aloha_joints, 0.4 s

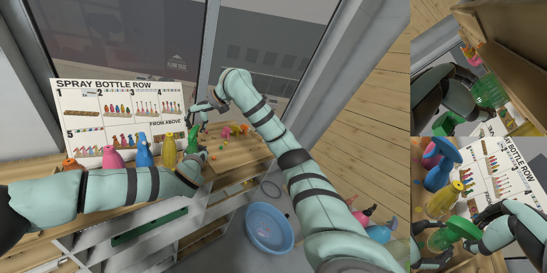R joints 74 66 -18 94 118 -109 34, 597 -270 163, 0 -1 -100, 79 62 -1, 33, tips 12 17 104, 18 62 105, 3 62 105. L joints 113 6 -91 75 26 -58 37, 587 -262 69, 96 -3 -29, 3 100 1, 43, tips 12 -10 104, 17 -68 105, 3 -62 105. Torso joints 131. Base. Head -31 19. Camera 227 -51 415, 68 -49 -55, -50 -85 15
[1.980, 0.107, -1.592, 1.316, 0.459, -1.011, 0.640, 0.53, 0.012, -0.010, 0.104, 0.017, -0.068, 0.105, 0.003, -0.062, 0.105, 1.298, 1.155, -0.320, 1.634, 2.058, -1.898, 0.598, 0.41, 0.012, 0.017, 0.104, 0.018, 0.062, 0.105, 0.003, 0.062, 0.105, 0.131, 0.000, 0.000, 0.000, -0.548, 0.337]

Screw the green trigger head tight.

[1.978, 0.106, -1.592, 1.314, 0.454, -1.009, 0.643, 0.34, 0.017, -0.035, 0.099, 0.016, -0.051, 0.102, 0.003, -0.053, 0.102, 1.419, 1.110, -0.377, 1.509, 2.077, -1.947, 0.590, 0.23, 0.013, 0.025, 0.104, 0.018, 0.055, 0.105, 0.003, 0.054, 0.105, 0.131, 0.000, 0.000, 0.000, -0.548, 0.337]
